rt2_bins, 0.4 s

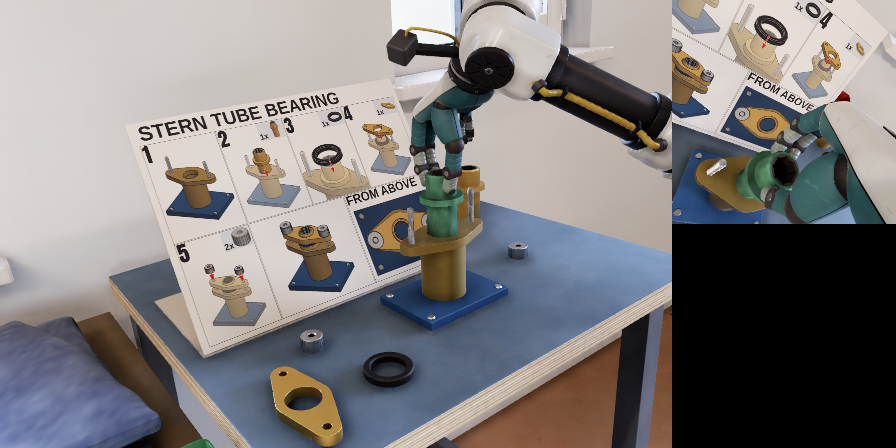R 376 -375 170, 0 0 -100, 53 -85 0, 29, tips 17 24 124, 24 68 126, 7 69 125, -10 43 56, -22 42 51. Base. Camera 340 350 383, 22 -91 -34, -98 -20 -9

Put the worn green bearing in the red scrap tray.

0 128 128 139 128 128 128 216 128 128 128 128 128 128 128 128 128 128 128 128 128 128 128 128 128 128
